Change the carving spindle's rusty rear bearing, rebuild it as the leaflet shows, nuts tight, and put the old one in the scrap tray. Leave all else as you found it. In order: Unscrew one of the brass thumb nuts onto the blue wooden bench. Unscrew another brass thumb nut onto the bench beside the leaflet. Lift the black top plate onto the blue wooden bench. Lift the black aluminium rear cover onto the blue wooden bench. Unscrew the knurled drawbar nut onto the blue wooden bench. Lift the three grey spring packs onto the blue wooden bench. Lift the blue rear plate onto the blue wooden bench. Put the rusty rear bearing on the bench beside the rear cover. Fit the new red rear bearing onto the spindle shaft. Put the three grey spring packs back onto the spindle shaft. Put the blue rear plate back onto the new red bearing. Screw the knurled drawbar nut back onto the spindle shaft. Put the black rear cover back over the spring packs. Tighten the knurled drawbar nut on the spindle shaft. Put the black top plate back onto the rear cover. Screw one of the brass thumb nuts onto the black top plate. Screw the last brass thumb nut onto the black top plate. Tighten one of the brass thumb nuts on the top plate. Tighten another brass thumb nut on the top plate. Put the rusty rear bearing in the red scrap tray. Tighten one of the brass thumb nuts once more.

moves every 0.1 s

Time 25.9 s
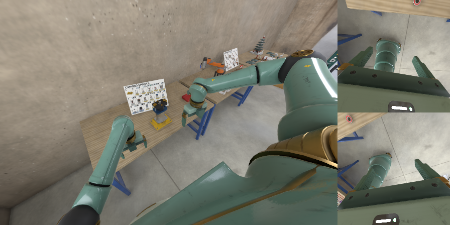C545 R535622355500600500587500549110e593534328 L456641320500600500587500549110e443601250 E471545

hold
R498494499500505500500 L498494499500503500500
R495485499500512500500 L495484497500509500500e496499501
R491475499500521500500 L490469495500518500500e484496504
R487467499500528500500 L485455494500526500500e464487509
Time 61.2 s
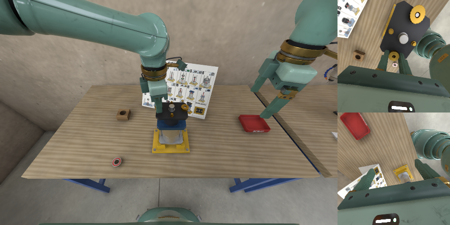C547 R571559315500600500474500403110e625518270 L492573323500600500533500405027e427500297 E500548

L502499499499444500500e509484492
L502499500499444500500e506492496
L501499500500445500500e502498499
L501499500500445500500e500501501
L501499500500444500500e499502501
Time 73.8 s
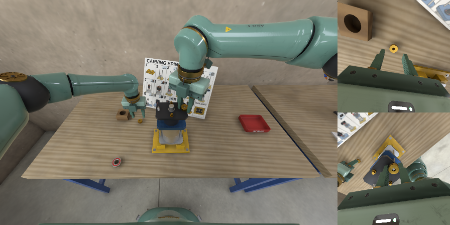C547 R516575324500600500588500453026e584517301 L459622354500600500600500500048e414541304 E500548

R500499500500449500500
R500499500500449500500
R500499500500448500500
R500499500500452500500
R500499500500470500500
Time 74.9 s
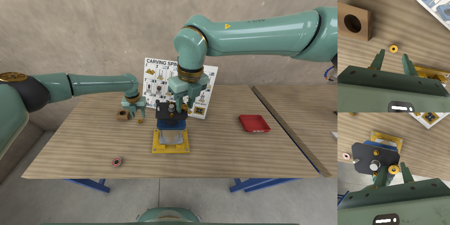C548 R516575324500600500591500542036e584513300 L459622354500600500600500500048e414541304 E500548

R500500499500544500500
R500500499500554500500
R500499499500556500500
R501499499500556500500e503510502
R500500499500556500500
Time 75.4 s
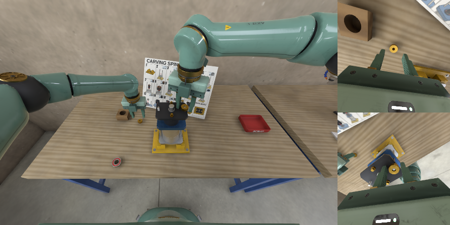C548 R516575324500600500587500451036e584516301 L459622354500600500600500500048e414541304 E500548

R500500499500556500500
R500500499500555500500
R500500499500555500500
R500499499500555500500
R500499500500555499500
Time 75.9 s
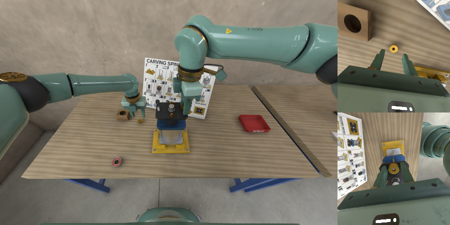C548 R516575324500600500500500400036e585521302 L459622354500600500600500500048e414541304 E500548

R500499500500555499500
R500500499501556500500e502513502
R500500499501556500500
R500500499500555500500
R500499500500556500500
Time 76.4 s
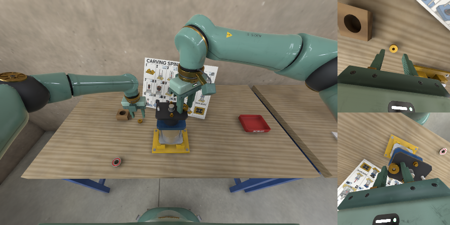C548 R516575324500600500414500449036e585526303 L459622354500600500600500500048e414541304 E500548

R500500500500556499500
R500500499500556499500
R500500499500555500500e498515502
R500499499500555500500
R500500499499555500500
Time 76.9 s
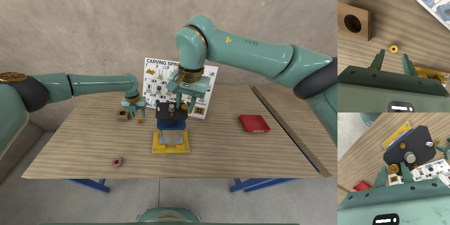C548 R516575324500600500413500549036e584533304 L459622354500600500600500500048e414541304 E500548

R500500499500556500500
R500500499500556499500
R500499499500556499500
R500499500500555500500e497506501
R500500500500555500500e500502500
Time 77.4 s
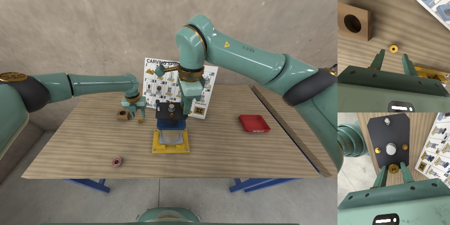C548 R516575324500600500499500600036e583539304 L459622354500600500600500500048e414541304 E500548

R500500500500555500500
R500499499500552500500
R500499499499533500500
R500500499499512500463
R500500499500502500500
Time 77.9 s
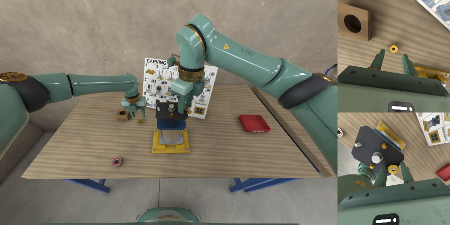C548 R516575324500600499564501577026e582542304 L459622354500600500600500500048e414541304 E500548

R500500500501496500500
R500500500500476500500
R500500500500456500500
R500500500501446500500
R500500500501444500500
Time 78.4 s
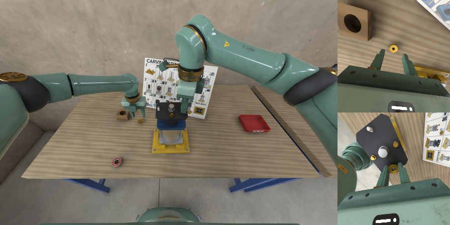C547 R516575324500600500515500599025e583537304 L459622354500600500600500500048e414541304 E500548

R500500500501444500500
R500500500501444500500
R500500500501445500500
R500500500501445500500
R500500500500444501500
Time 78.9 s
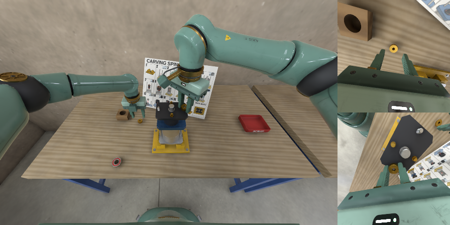C547 R516575324500600500422500563025e584529303 L459622354500600500600500500048e414541304 E500548

R500500500500444501500e503492498
R500500500500445501500
R500500500501444501500
R500500500501444501500
R500500500500444501500
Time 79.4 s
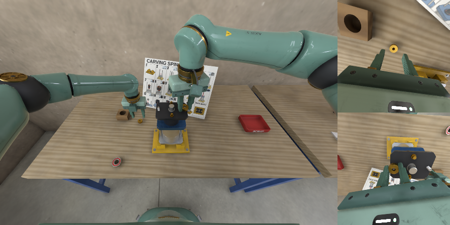C547 R516575324500600500407500463025e585524302 L459622354500600500600500500048e414541304 E500548

R500500500500445500500
R500500500500444501500
R500500500500444501500
R500500500500444500500
R500500500500445500500
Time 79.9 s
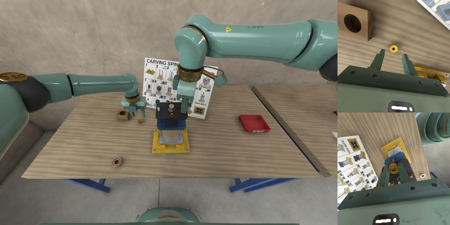C547 R516575324500600500485500401025e584518301 L459622354500600500600500500048e414541304 E500548

R500500500500444500500
R500500500500444500500
R500500500500444500500e500497499
R500500500500445500500
R500500500500444500500
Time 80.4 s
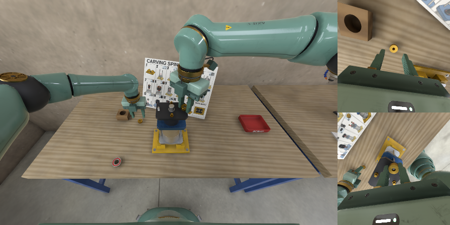C547 R516575324500600500578500437025e584515300 L459622354500600500600500500048e414541304 E500548

R500500500499444500500
R500500500499444500500
R500500500500444500500
R500500500500448500500
R500500500500467500500
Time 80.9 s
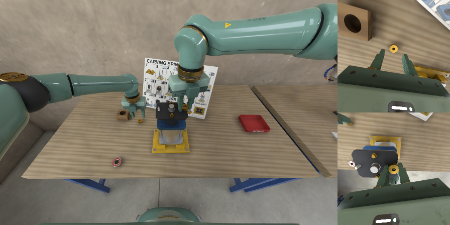C547 R516575324500600500594500534025e583512300 L459622354500600500600500500048e414541304 E500548

hold
hold
hold
R500500500500500500512
R500500500500504500500
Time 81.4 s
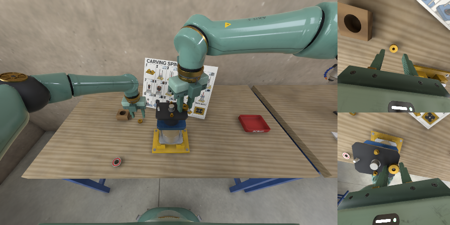C548 R516575324500600500590500544037e583511299 L459622354500600500600500500048e414541304 E500548

R500500499500524500500
R500499499500544500500
R500499499500554500500
R500499499500556500500
R500500499500556500500
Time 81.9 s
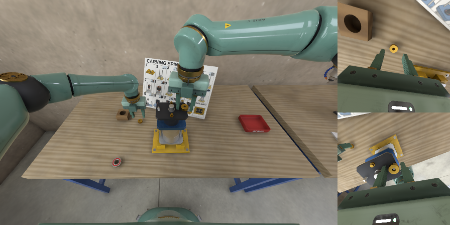C548 R516575324500600500595500470037e584513300 L459622354500600500600500500048e414541304 E500548

R500500499500556500500
R500499500500555500500e502509502
R500499500500556500500
R500500499501556500500
R500500499501555500500
